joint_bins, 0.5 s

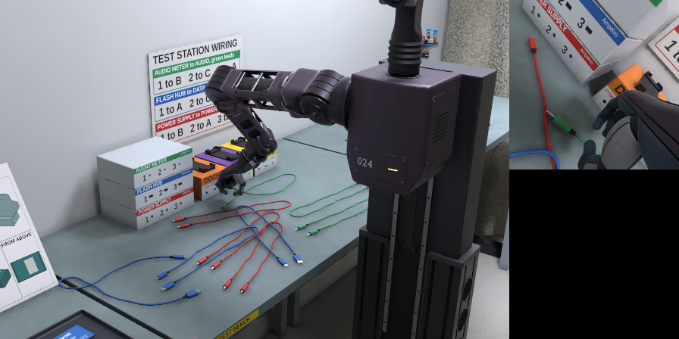R joints -31 88 -102 90 -48 -63 -134, -95 -581 878, 0 0 -100, 27 -96 0, 8, tips 14 25 90, 15 54 92, 5 37 62, -8 34 55, -18 33 50. Torso joints 771. Base. Camera 1204 555 1642, -72 -58 -37, -63 78 1

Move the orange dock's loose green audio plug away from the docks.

136 121 136 119 135 141 117 26 128 128 128 128 128 128 128 128 128 128 128 128 128 128 128 128 128 128 128
